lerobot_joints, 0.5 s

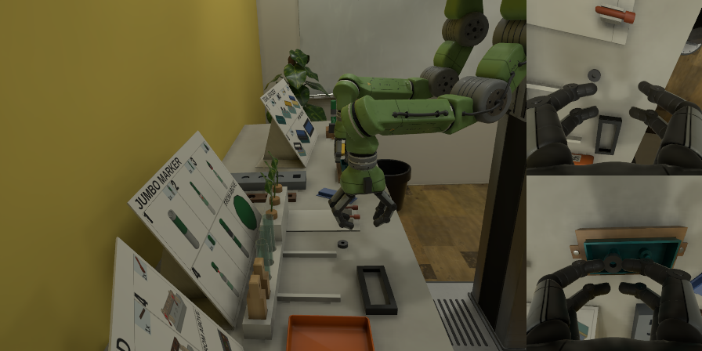R joints -13 -13 26 86 141 116 65, 431 -121 39, 7 0 -100, 1 100 0, 20, tips 18 -19 131, 18 17 131, -18 14 130, -18 -13 130. L joints 27 -14 45 66 140 123 120, 423 358 67, -1 -5 -100, -99 -15 1, 54, tips 18 40 142, 18 -30 131, -18 -30 131, -18 30 131. Torso joints 816. Base. Camera 525 1157 526, 13 -92 -38, -99 -11 -8
{"right_j1.pos": -12.9, "right_j2.pos": -13.5, "right_j3.pos": 26.1, "right_j4.pos": 85.7, "right_j5.pos": 140.7, "right_j6.pos": 115.5, "right_j7.pos": 65.0, "right_grip.pos": 16, "right_thumb_x.pos": 18.4, "right_thumb_y.pos": -19.2, "right_thumb_z.pos": 131.1, "right_index_x.pos": 18.4, "right_index_y.pos": 17.1, "right_index_z.pos": 131.3, "right_middle_x.pos": -18.4, "right_middle_y.pos": 13.6, "right_middle_z.pos": 130.2, "right_ring_x.pos": -18.4, "right_ring_y.pos": -13.4, "right_ring_z.pos": 130.1, "left_j1.pos": 26.6, "left_j2.pos": -14.2, "left_j3.pos": 45.4, "left_j4.pos": 66.5, "left_j5.pos": 139.7, "left_j6.pos": 123.0, "left_j7.pos": 120.0, "left_grip.pos": 43, "left_thumb_x.pos": 18.4, "left_thumb_y.pos": 40.5, "left_thumb_z.pos": 142.5, "left_index_x.pos": 18.4, "left_index_y.pos": -29.9, "left_index_z.pos": 131.4, "left_middle_x.pos": -18.4, "left_middle_y.pos": -29.9, "left_middle_z.pos": 131.4, "left_ring_x.pos": -18.4, "left_ring_y.pos": 29.8, "left_ring_z.pos": 131.4, "t1.pos": 815.7, "forward.pos": 0.0, "left.pos": 0.0, "turn_left.pos": 0.0}

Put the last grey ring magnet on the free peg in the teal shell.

{"right_j1.pos": -13.0, "right_j2.pos": -13.7, "right_j3.pos": 26.0, "right_j4.pos": 85.8, "right_j5.pos": 140.7, "right_j6.pos": 115.4, "right_j7.pos": 65.1, "right_grip.pos": 4, "right_thumb_x.pos": 18.4, "right_thumb_y.pos": -16.9, "right_thumb_z.pos": 130.1, "right_index_x.pos": 18.4, "right_index_y.pos": 13.1, "right_index_z.pos": 129.2, "right_middle_x.pos": -18.4, "right_middle_y.pos": 13.7, "right_middle_z.pos": 130.1, "right_ring_x.pos": -18.4, "right_ring_y.pos": -13.2, "right_ring_z.pos": 130.1, "left_j1.pos": 21.5, "left_j2.pos": -6.6, "left_j3.pos": 40.5, "left_j4.pos": 58.5, "left_j5.pos": 144.6, "left_j6.pos": 116.2, "left_j7.pos": 103.4, "left_grip.pos": 30, "left_thumb_x.pos": 18.4, "left_thumb_y.pos": 32.9, "left_thumb_z.pos": 135.8, "left_index_x.pos": 18.4, "left_index_y.pos": -23.4, "left_index_z.pos": 129.5, "left_middle_x.pos": -18.4, "left_middle_y.pos": -23.4, "left_middle_z.pos": 129.5, "left_ring_x.pos": -18.4, "left_ring_y.pos": 23.3, "left_ring_z.pos": 129.5, "t1.pos": 815.7, "forward.pos": -0.1, "left.pos": -0.1, "turn_left.pos": 0.0}
